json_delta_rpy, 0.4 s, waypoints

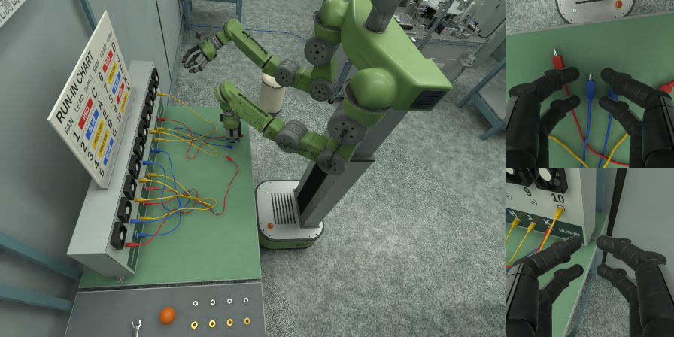R 619 -345 217, 78 28 -56, 34 -94 -1, 15, tips 18 -16 147, 18 15 147, -18 16 146, -18 -16 147. L 402 -73 43, -18 3 -98, 14 99 0, 22, tips 18 19 146, 18 -19 147, -18 -19 147, -18 19 147. Base. Camera 472 711 941, -13 -55 -82, -99 7 11

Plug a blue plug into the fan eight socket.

{"right": {"position": {"x": 0.2, "y": -0.1, "z": -0.2}, "thumb": {"thumb_x": 0.0, "thumb_y": 0.1, "thumb_z": -0.4}, "index": {"index_x": 0.0, "index_y": 0.3, "index_z": -0.4}, "middle": {"middle_x": 0.0, "middle_y": -0.2, "middle_z": -0.1}, "ring": {"ring_x": 0.0, "ring_y": -0.4, "ring_z": 0.2}}, "left": {"position": {"x": -6.0, "y": 0.0, "z": -25.3}, "rotation": {"roll": 0.0, "pitch": 0.0, "yaw": 0.1}, "middle": {"middle_x": 0.0, "middle_y": -0.1, "middle_z": -0.1}, "ring": {"ring_x": 0.0, "ring_y": -0.3, "ring_z": 0.0}}, "base": {"forward": 0.1, "left": 0.0, "turn_left": 0.0}}
